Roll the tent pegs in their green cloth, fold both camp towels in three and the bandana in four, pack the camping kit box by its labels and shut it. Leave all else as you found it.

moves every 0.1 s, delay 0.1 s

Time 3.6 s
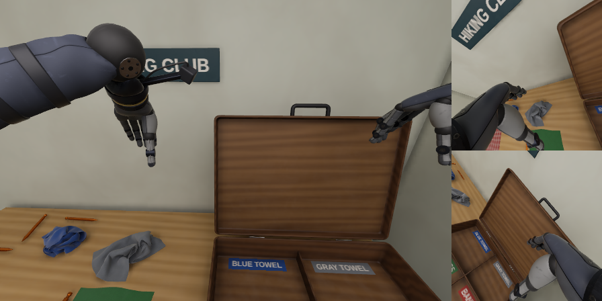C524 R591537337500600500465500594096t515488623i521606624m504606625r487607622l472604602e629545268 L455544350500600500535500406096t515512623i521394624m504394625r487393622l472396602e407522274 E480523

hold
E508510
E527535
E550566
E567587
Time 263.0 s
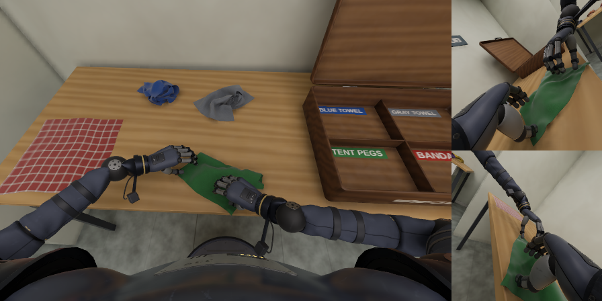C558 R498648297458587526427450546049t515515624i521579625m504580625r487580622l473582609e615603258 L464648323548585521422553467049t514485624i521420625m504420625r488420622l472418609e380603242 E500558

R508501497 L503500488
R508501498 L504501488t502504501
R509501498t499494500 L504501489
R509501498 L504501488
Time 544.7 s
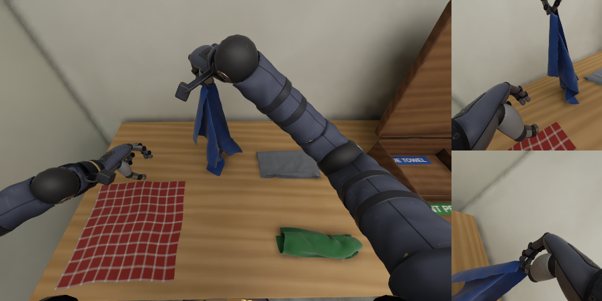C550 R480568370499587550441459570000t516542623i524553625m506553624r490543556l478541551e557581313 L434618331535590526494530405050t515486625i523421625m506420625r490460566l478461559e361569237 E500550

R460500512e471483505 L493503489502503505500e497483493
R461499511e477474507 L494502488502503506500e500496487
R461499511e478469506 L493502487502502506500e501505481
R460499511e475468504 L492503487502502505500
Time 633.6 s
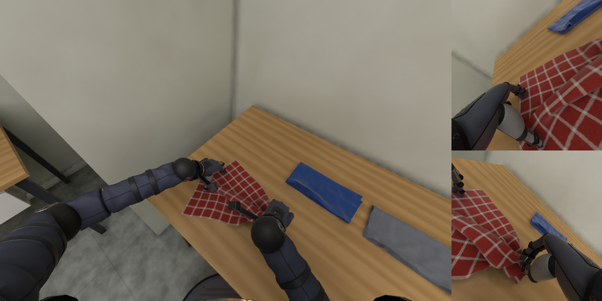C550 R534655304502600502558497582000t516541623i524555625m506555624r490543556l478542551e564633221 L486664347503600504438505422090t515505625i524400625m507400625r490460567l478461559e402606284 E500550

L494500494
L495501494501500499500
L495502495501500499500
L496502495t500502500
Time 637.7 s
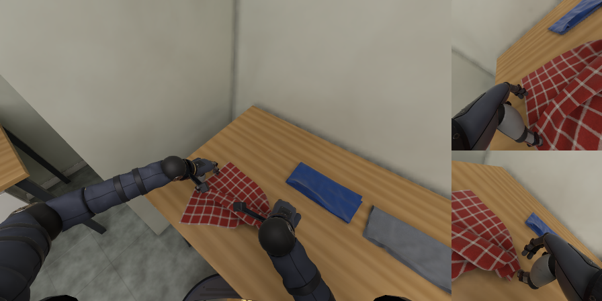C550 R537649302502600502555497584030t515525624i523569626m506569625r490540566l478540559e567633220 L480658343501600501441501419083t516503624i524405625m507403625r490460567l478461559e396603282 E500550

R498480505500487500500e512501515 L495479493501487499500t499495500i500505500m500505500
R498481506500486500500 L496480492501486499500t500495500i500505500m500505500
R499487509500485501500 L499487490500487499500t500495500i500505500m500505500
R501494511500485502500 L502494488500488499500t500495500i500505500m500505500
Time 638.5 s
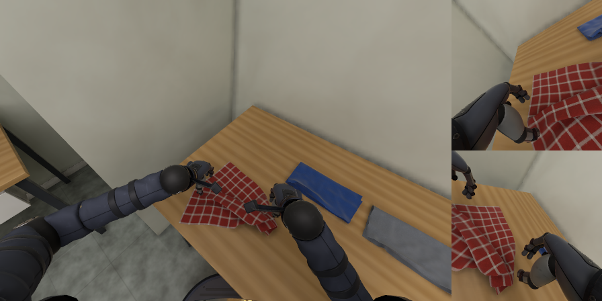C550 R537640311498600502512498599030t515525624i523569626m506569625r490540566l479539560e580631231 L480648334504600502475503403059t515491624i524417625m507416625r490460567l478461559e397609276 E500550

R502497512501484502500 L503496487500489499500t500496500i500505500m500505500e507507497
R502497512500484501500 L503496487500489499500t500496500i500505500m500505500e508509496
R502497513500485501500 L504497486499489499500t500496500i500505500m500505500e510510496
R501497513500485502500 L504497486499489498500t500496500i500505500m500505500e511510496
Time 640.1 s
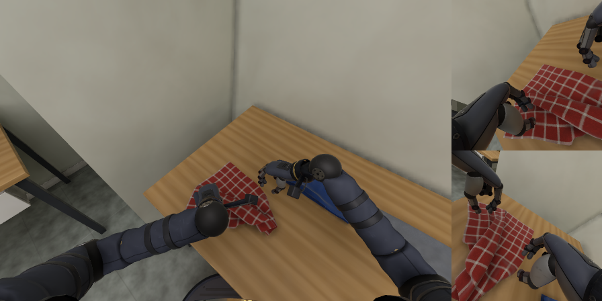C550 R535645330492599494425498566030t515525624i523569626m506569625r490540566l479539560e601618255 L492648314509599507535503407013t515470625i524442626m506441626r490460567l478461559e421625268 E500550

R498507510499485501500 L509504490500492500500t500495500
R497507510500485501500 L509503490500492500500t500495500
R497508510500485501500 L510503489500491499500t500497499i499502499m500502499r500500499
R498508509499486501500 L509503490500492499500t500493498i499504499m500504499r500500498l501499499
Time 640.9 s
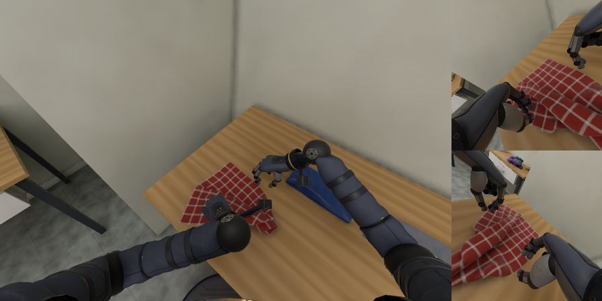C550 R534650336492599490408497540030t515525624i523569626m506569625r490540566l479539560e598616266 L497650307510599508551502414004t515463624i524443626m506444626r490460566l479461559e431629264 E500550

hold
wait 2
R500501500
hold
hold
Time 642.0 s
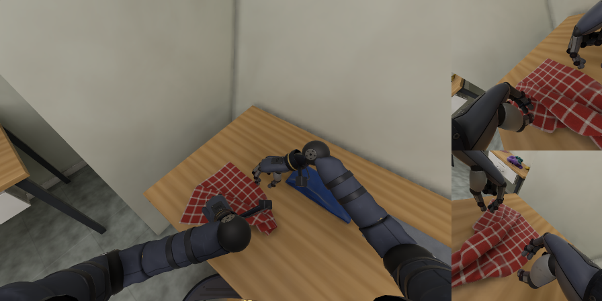C550 R533652337493599490408497540022t515528624i523564626m506566625r490540566l479539560e597617266 L497653308509599508551503414005t515463624i524443626m506443626r490460566l479461560e430629264 E500550

R490517506501499499500t500504500i500494500m500495500 L495517501
R490517505i500494500m500495500 L496517501499500500500
R492519505t500504500i500495500m500495500 L498519500
R494519504t500504500m500495500 L499518499
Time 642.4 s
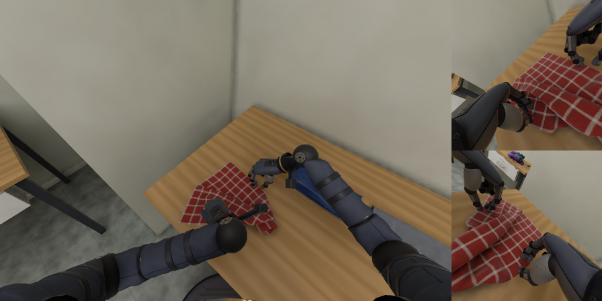C550 R529660339494599491408498539012t515532624i523558626m506560625r490540566l479539560e593619268 L495660308508599507551502414005t515463624i524443626m506443626r490460566l479461560e428630261 E500550

R497515502t500504500 L499515499
R499510500t500501500m500499500 L500510500
Rt500504499i500497499m500498499r500500499l500500499 L500505500
Rt500502500i500500499m500501500r500500501l501500500
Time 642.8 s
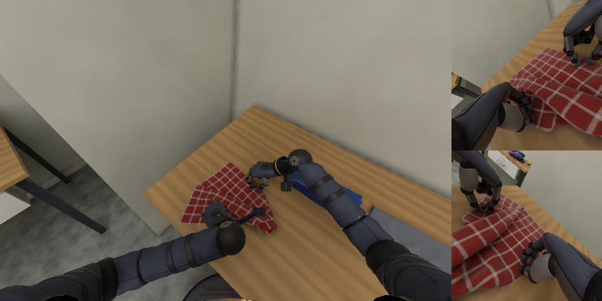C550 R528665340494599491408498539005t515536624i523556626m506556625r490540566l479539559e591620268 L495665308508599507551502414004t515463624i524443626m506444625r490460566l479461560e427630260 E500550

Rt500504499i500497499m500499500r500500499
Rt501507498i499496499m500497499r500500498l500501498 Lt500499500
R502502501500501499500t501511496i499494498m500495498r500500497l500500497 L499502497
R504502504r500500497 L497502493
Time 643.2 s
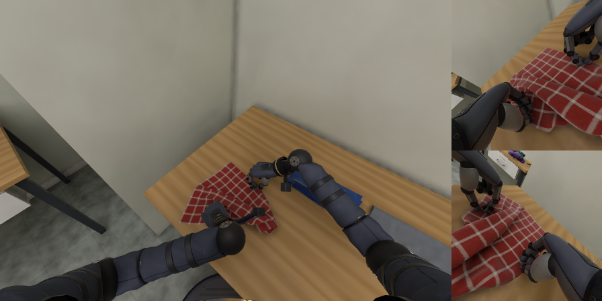C550 R528665340494599492408498540000t516542622i523552624m506552623r490540564l479540557e591620268 L495665308508599507551502414004t515462624i524443626m506444625r490460566l479461560e427630260 E500550

R505501506500501500500t500505498i500497499r500500497l501500498 L495502491499499501500t499500500
R505500506500501500500t500503500i500498500m500500501r500500497l501501498 L494502490e495499497
R504500506501502499500t500502500r500500497l501501498 L494502490e494499497
R504500506r500500497l500500498 L494502490
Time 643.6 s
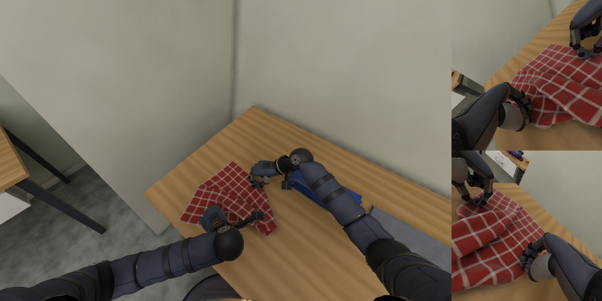C550 R530665343495600492409498542000t516543623i523552625m506552623r490540561l479540555e591619269 L493665304507599507552502415003t515462624i524443626m506444625r490460566l479461560e425630258 E500550

R505501506501501500500t500501500r500501497l500500498 L494502490499499501500m500499501
R505501506500501500500t500499500i500499500m500501501r500501499l500501499 L493502490
R505501506500502500500t500498500r500502500 L494502490499499501500t499501501m500498501
R505501506r500501502l500500502 L494502490
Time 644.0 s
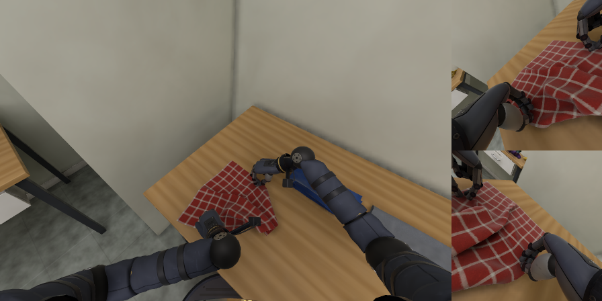C550 R532665345495600493410498543000t516541623i524552625m506552624r490541559l479541553e591619270 L490665300506600507553502415003t515462624i524443626m506444625r490460566l479461560e423630256 E500550

R505501506501501499500t500498501i499500500m500502501r500500503 L494502491
R504501506501501499500l500499503 L493502490499499501500t499502500
R504501506i500501500r500500502 L493503490t499503500
R504501506500502500500t499498501r500500502l501499502 L494502491
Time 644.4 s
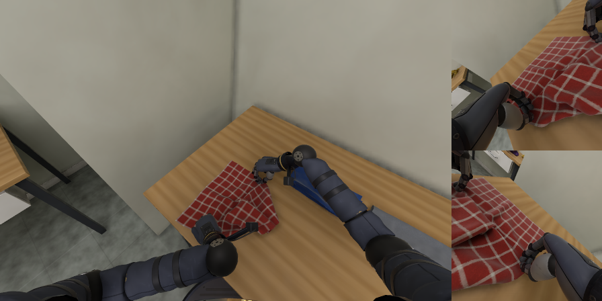C550 R534665348495600494411498545000t516541623i523552625m506553624r490541562l478540556e591618271 L488665296506600506554502416003t515462624i524443626m506443625r490460566l479461560e421630253 E500550

R504501505 L495502493499500501500m499499500
R502501503r500499502l500500501 Lt500502500
Rl500500501 L499502498t500502500
Rm500501501 Lm500500501
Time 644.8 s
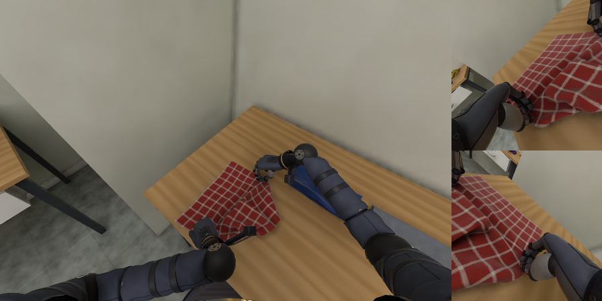C550 R535665349495600494411498546000t516540624i523553625m506553624r491540564l479539558e591618271 L486665295505600506554502416004t515463624i524443626m506443625r490460566l479461560e420630252 E500550

hold
Lm500501501
hold
Lm501500500
R500501500l500500501 Lm501500500
R500496500 L500497499t500500501
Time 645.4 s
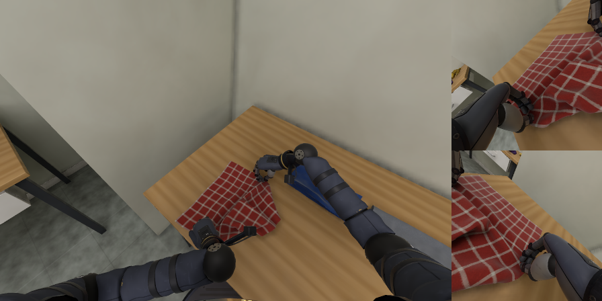C550 R535665349495600494411498546000t515540624i523553625m506553624r491540564l479539558e591618271 L486665295505600506554502416005t515464624i524443626m506444625r490460566l479461560e420630252 E500550

R500491500501501500500 L500491499499499500500e505502496
R498484499502507499500t500498500i500504500m500503500r499500502l500500501 L501484502499494501500t500499500e519507485
R497482496502512497500 L501481503498490502500e537513462
R498487497502509498500r500500501 L500488501498492502500e532510465
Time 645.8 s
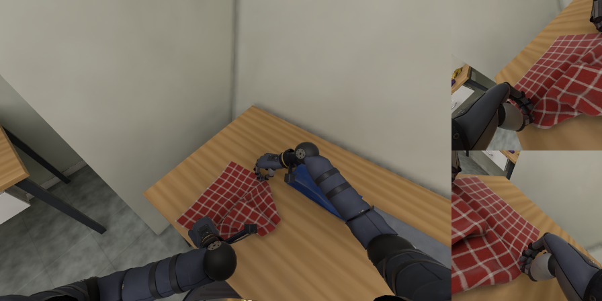C550 R535660349496600496415499552002t515538624i523555625m506555625r490540565l478539559e593618269 L487660295504600504559501419005t515463625i524443626m507443626r490460566l479461560e428634244 E500550

Le513503485
L499500501
hold
R499500500
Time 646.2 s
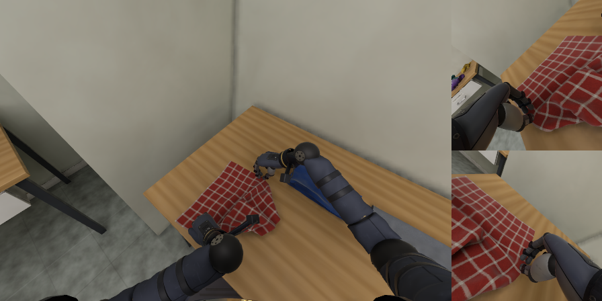C550 R534658348497600498418499557004t515538624i523557625m506556625r490540566l478539560e593618268 L486658295502600503563501422004t515463625i524443626m507443626r490460566l479461560e432634240 E500550

hold
R500499498
R499499499 L500499499
hold
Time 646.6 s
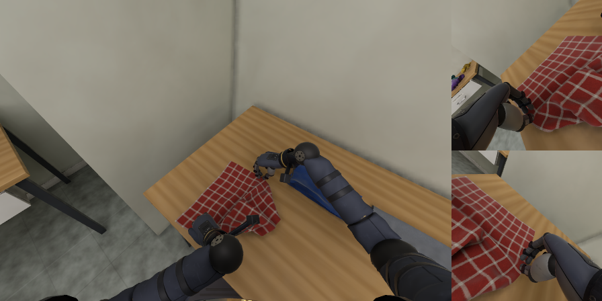C550 R534658348497600498418499557004t515538624i523557625m506556625r490540566l478539560e593618268 L486658295502600503562501422004t515463625i524443626m507443626r490460566l479461560e431634240 E500550

hold
hold
R499500499502503499500t500495500i500505500m500505500 L501500500499494501500t500503500i500496500m500496500e519503485
R499500498503505498500t500486500i500513500m500513500 L501500500497489502500t500512500i500488500m500488500e534504474
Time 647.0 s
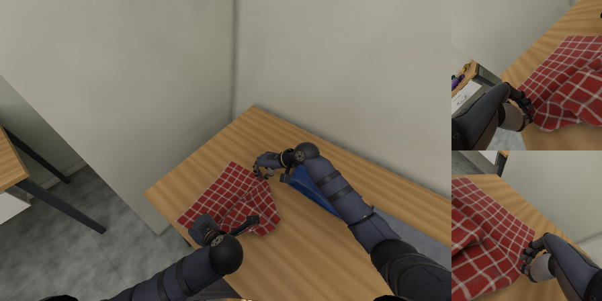C550 R534658348498600498418499557005t515537624i523557625m506557625r490540566l478539560e593619268 L486658295502600503563501423005t515463625i524443626m507443626r490460566l479461560e435635238 E500550

Rt500479500i500520500m500521500 L501500499498492502500t500520500i500481500m500480500
Rt500479500i500520500m500520500 Lt500522500i499480500m500479500
R499500500500501499500 Li499486500
Ri500506500
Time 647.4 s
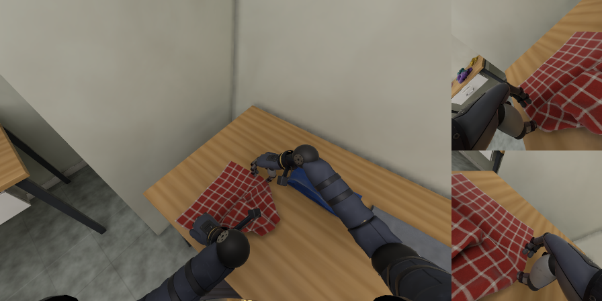C550 R534657348499600501420499560049t515515624i523579625m506579625r490540566l478539560e593619267 L486657295500600501570501429048t515484625i524422626m507421626r490460566l479461560e440635234 E500550

R499500500500500500500
hold
R499500501 L499500501e502500496
R491500506500499500500 L493500506500498500500e504500492
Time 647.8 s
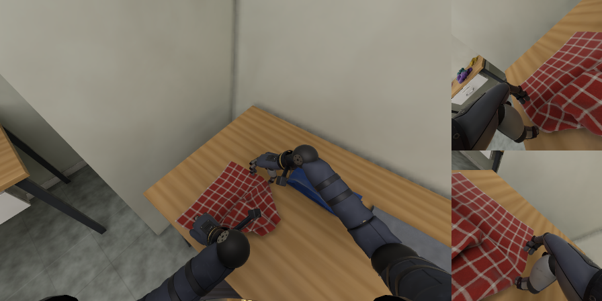C550 R534657348499600501421499561056t515511624i523582625m506582625r490540566l478539560e593619267 L486657295500600501570501429056t515489625i523418626m507418626r490460566l479461560e441635233 E500550

R482500511 L486500510500495500500e505499491
R477500513500498500500 L483500512500495500500e502499496
R477500514 L482500512500495500500e498500502
R478500514500499500500 L482500512500494500500
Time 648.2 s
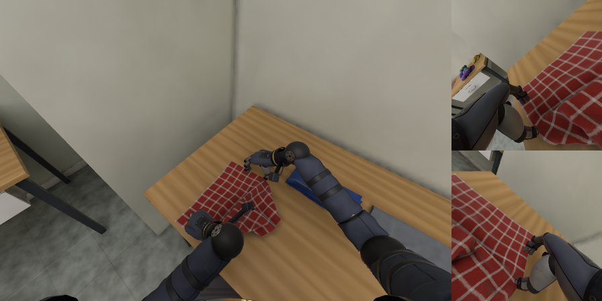C550 R526658352499600500419499559056t515511624i523582625m506582625r490540566l478539560e586619273 L481658299500600501574501433056t515489625i523418626m507418626r490460566l479461560e442635231 E500550

R478500513500499500500 L483501512500494500500
R479503513 L485503511500495500500
R479506512 L486506511500495500500
R480508511 L486508511500494501500
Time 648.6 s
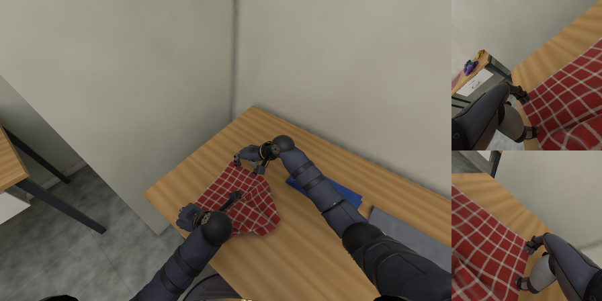C550 R516659358500600500419500558056t515511624i523582625m506582625r490540566l478539560e577619280 L473659304500600500580500440056t515489625i523418626m507418626r490460566l479461560e440635233 E500550

R482507511 L486508510500494501500
R489508507 L492508506
R496508502 L498508501
L500505499
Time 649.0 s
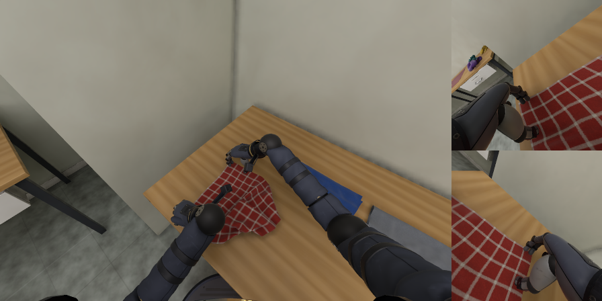C550 R510662362500600500419500558056t515511624i523582625m506582625r490540566l478539560e573618282 L469662307499600500584501445056t515489625i523418626m507418626r490460566l479461560e440635233 E500550

R501501499
hold
L500500500
hold
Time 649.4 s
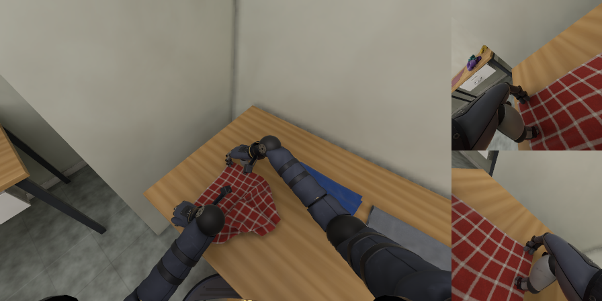C550 R510663362499600500419499558056t515511624i523582625m506582625r490540566l478539560e572619282 L469663307499600500584501445056t515489625i523418626m507418626r490460566l479461560e440635233 E500550

R500500500
R500502500 L500502500
R500506500 L500506500
R500507500 L500506500
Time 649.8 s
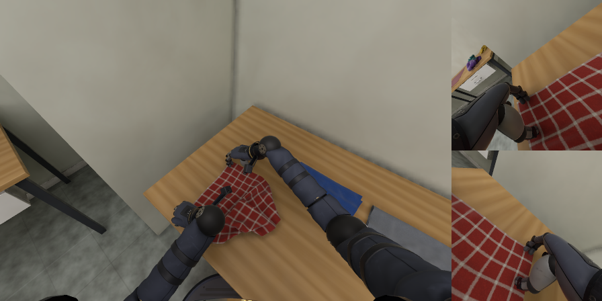C550 R510664362499600500419499558056t515511624i523582625m506582625r490540566l478539560e572619282 L469664307499600500583501445056t515489625i523418626m507418626r490460566l479461560e440635233 E500550

L500503500
hold
Lm499500500
Li501499500
Rt500506500i500495500m500496500 Lt500494500i501504500m500505500
hold
